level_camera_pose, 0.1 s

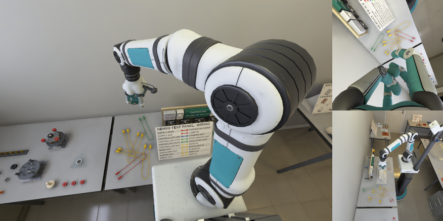R -133 496 426, 0 100 0, -99 0 -14, 31, tips 0 30 93, 27 -9 146, 7 9 138, -17 23 146, 14 6 111. Base. Camera 1876, 0 80 60, 100 0 0
R467624356500600500401500486031t500500500i500500500m500500500r500500500l500500500 B500500500

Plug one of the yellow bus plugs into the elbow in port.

R467624356500600500401500486025t500498507m490485485l506501485
